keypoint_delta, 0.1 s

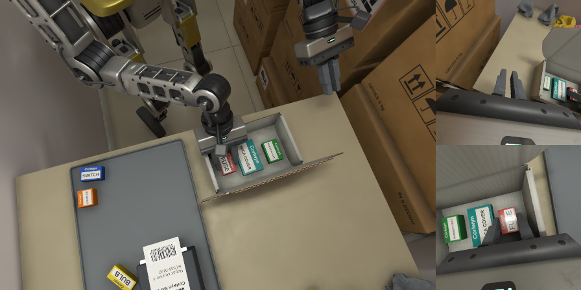R 26 619 130, 17 86 -48, -95 0 -33, 35. L 264 509 282, 37 64 -67, -88 0 -48, 11. Base. Camera 642, 1 96 27, 100 -1 0

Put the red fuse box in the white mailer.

R500503499512502507484501497 L500500500500501499500501499 B500500500
